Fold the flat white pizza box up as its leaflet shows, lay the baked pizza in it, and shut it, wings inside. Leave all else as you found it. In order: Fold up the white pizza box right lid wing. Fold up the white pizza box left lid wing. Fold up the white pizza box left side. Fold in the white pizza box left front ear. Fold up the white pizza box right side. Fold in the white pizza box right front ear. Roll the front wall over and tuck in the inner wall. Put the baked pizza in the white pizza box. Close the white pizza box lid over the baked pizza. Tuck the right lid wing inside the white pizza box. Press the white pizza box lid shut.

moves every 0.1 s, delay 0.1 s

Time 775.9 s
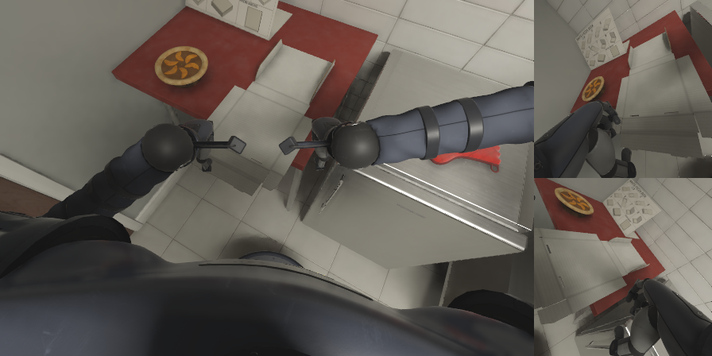C566 R531628323500600500497500600028t516517607i516577607m506544574r490540566l479539559e607550293 L467628321500600499503499400028t515483607i516423607m506456574r490460566l478461559e400612265 E511566

R490509517501491498500 L489509518491502493500
R480517535502481496500 L477516535483504486500
R475520544502477495500 L470517544480504483500
R474520545502476495500e474500516 L469517545480504482500
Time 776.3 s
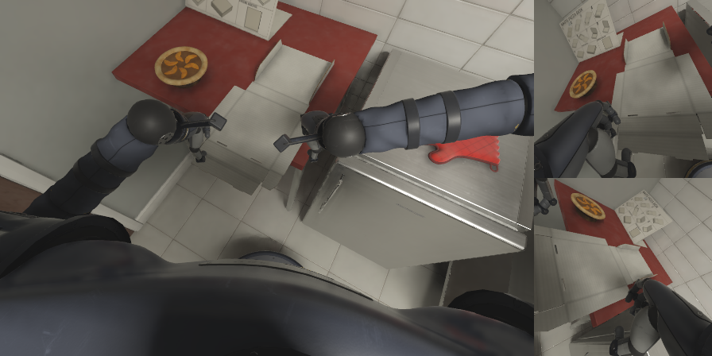C566 R526632332504600502480499598028t516517607i516577607m506544574r490540566l479539559e603551296 L461632330512598483498483401028t516483607i516423607m506456574r490460566l478461559e395609266 E511566

R475519543503476496500e470497517 L471517544480504482500
R476519542504476496500 L474517542481503482500
R477519543503476496500e468506514 L476522537485500484500
R477520543503476496500e469516511 L478530531489496487500
